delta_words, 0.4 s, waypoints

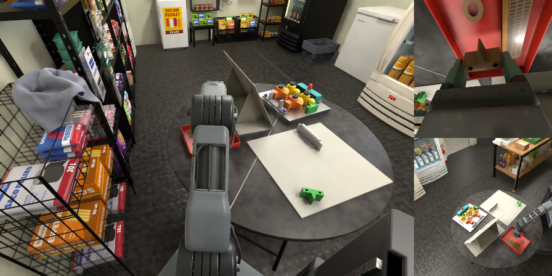R 28 580 690, 0 100 0, -31 0 95, 69. Base. Head -54 43. Camera 673, 0 68 73, 100 0 0

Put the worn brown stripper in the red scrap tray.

R left 1 down 8 tipaway 0 close 10 B500500500 E501500
